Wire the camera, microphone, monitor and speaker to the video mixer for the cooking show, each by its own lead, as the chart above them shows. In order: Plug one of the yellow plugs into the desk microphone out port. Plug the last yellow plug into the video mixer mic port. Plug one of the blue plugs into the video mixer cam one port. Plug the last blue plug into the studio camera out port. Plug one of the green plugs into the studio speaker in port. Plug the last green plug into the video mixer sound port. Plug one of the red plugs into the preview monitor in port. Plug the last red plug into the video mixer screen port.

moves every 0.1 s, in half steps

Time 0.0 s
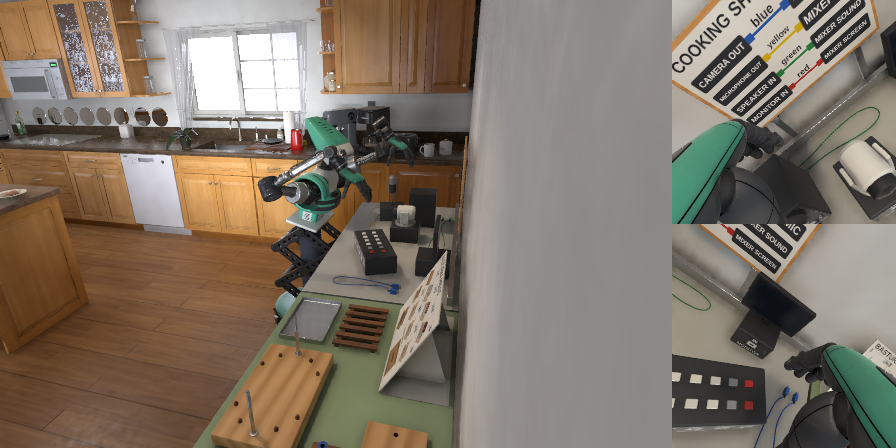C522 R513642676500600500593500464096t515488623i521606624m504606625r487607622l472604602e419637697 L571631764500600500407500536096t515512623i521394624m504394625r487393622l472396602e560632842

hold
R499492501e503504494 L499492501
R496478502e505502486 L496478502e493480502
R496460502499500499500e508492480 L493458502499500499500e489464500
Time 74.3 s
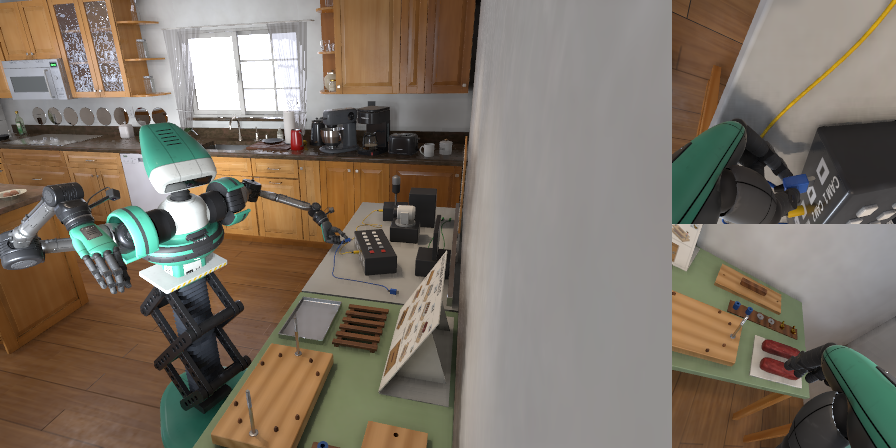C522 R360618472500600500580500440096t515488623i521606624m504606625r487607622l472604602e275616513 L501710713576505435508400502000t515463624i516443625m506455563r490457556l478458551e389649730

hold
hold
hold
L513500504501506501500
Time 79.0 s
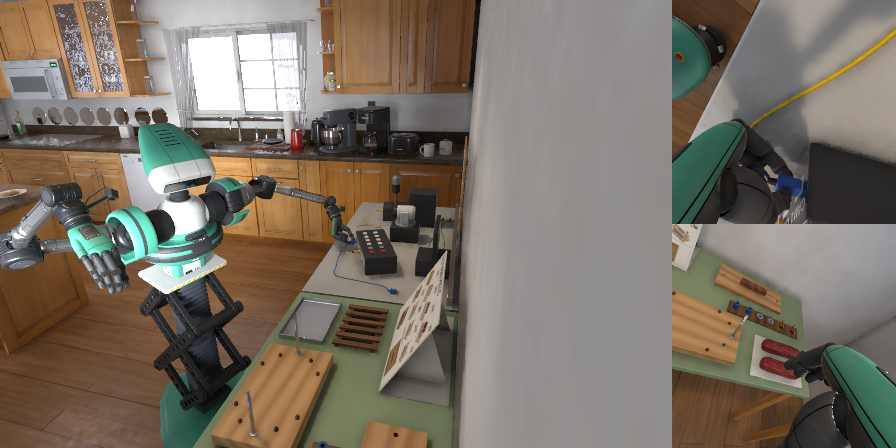C522 R359618472500600500580500440096t515488623i521606624m504606625r487607622l472604602e275616513 L510711715575529440543410511000t508459622i516440626m506455563r490457556l478458551e408644727

L496500493
L494500492
L494500492
hold
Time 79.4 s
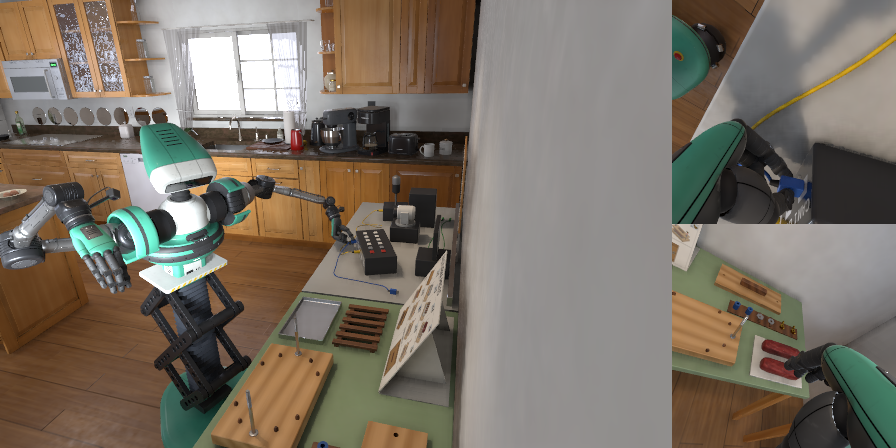C522 R360618472500600500580500440096t515488623i521606624m504606625r487607622l472604602e275616513 L509711715575528441542410511000t510461623i516442625m506455563r490457556l478458551e406643728

L497500494499500501500
L498500496
hold
Lt512479492i504522490
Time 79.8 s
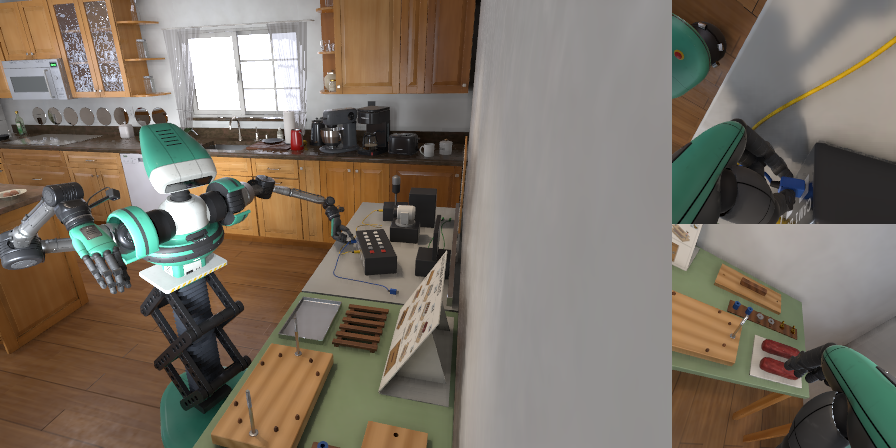C522 R359618472500600500580500440096t515488623i521606624m504606625r487607622l472604602e275616513 L509711715576528441542410511000t511462623i516442625m506455563r490457556l478458551e406644728

hold
hold
L496502499i502524489
hold
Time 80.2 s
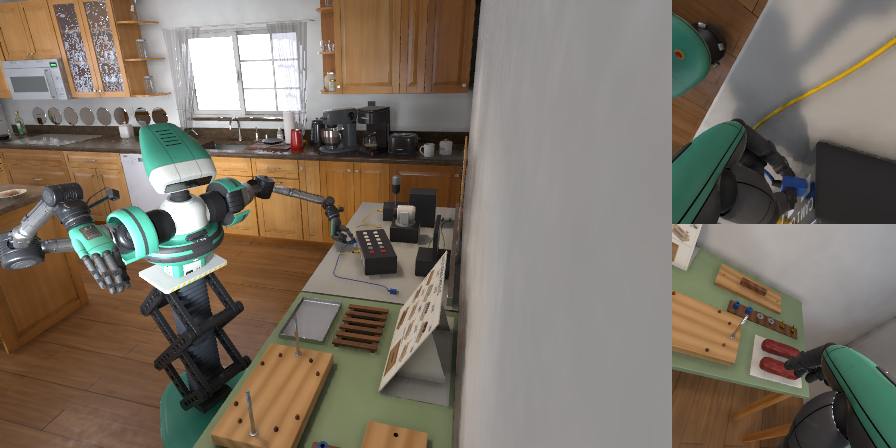C522 R359618472500600500580500440096t515488623i521606624m504606625r487607622l472604602e275616513 L509711714576528441542410512000t512462623i517442625m506455563r490457556l478458551e405644728

L496502499
Li504522490
hold
hold
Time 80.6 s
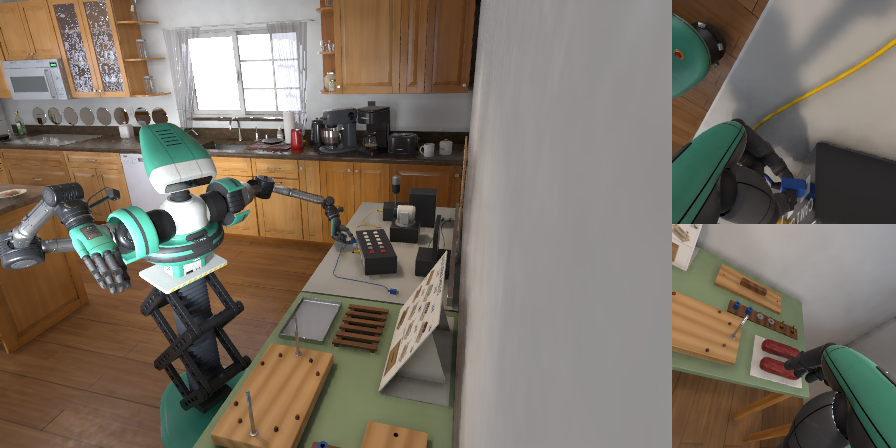C522 R359618472500600500580500440096t515488623i521606624m504606625r487607622l472604602e275616513 L509711715576528441542410511000t512463624i516443625m506455563r490457556l478458551e405644728

Lt506489496i502511496
L499502499t499500500i500501500
Lt500501500i500499500
L494498500t501501500i500498500
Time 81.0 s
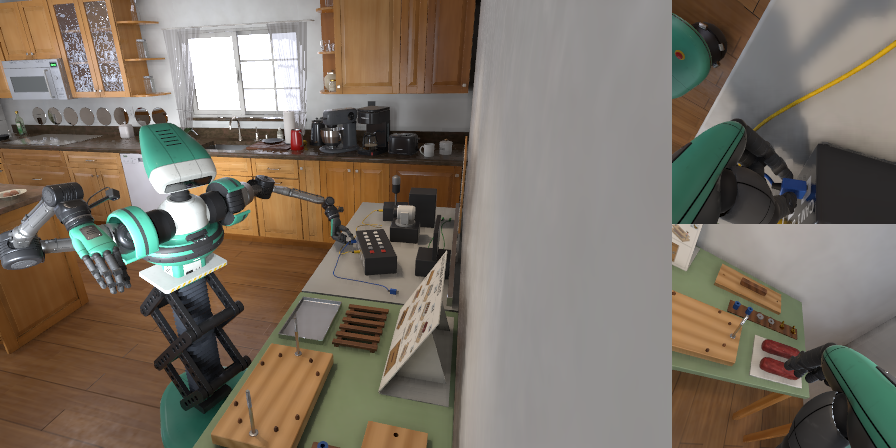C522 R359618472500600500580500440096t515488623i521606624m504606625r487607622l472604602e275616513 L508711715575528441543410511002t511465624i516441626m506455563r490457556l478458551e405644728

L475494509t501501500i500498500
L454488517501502501500t500502500i499498500
L441474510511508505500t501506500i499495499m500501504r500502503l500501503
L443460487521518509500t502505500r500501503
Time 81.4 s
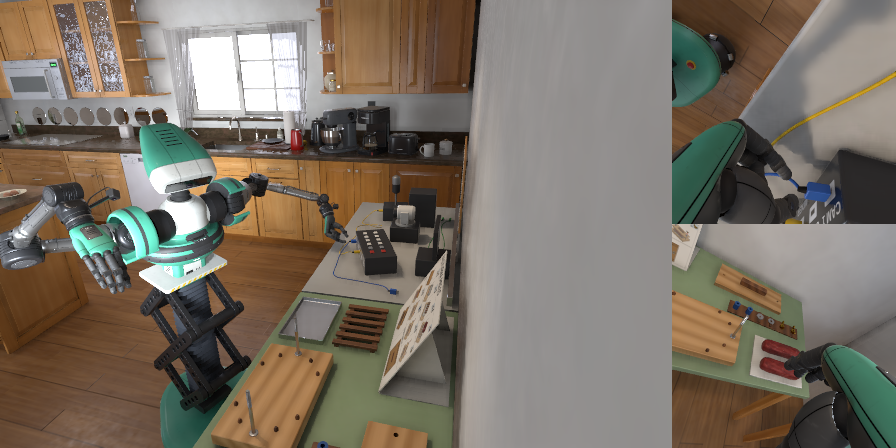C522 R359618472500600500580500440096t515488623i521606624m504606625r487607622l472604602e275616513 L499707716572533440545411505008t512469624i515437625m506456565r490458558l478459553e398641730

L466454454533530515500t503504500i500497500m500502505r500502506l501502506e489450503
L494456422543536516500t502503501i500497501m500500506r500501504l500501503e525454496
L521458393550540514500r500500503l500500503
L536460377551540510500t501501500i500499500m500499504r500500502l500500502
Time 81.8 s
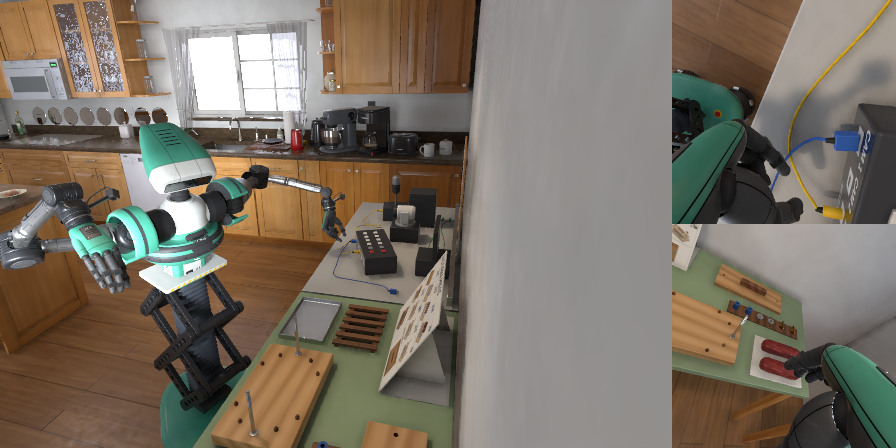C522 R359618472500600500580500440096t515488623i521606624m504606625r487607622l472604602e275616513 L497699700552559438550420466013t514473625i515433626m507457571r490459563l478460557e401631729

L544464371551540504500r500500502
L547466371548538499500m500500502r500500502l501500501
L553470371547536494500r500500502l501500501
L557474370545534490500r500501501
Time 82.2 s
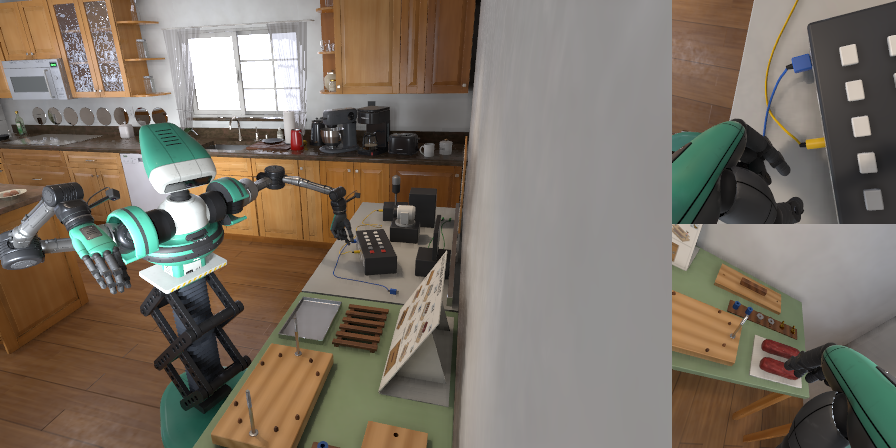C522 R359618472500600500580500440096t515488623i521606624m504606625r487607622l472604602e275616513 L507693674538578450535438430013t515473624i515433625m507457574r490459565l479460559e421631721

L560480370543534486500r500501501
L559486371541534483500
L559492377538532481500
L560496378538532478500e578524400
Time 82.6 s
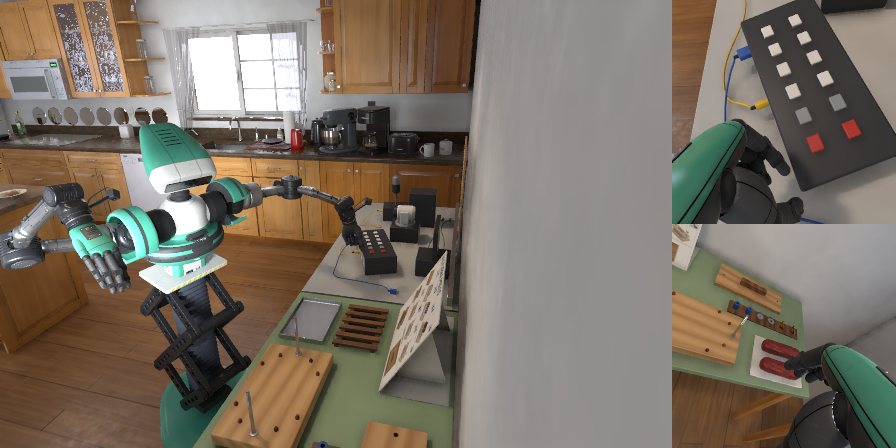C522 R360618472500600500580500440096t515488623i521606624m504606625r487607622l472604602e275616513 L519691649537586464510458410013t515473624i515433625m507457574r490460566l479460559e442638704

L562508379536532474500
L563518381534534469500
L559538388533536465500
L555552395531538461500
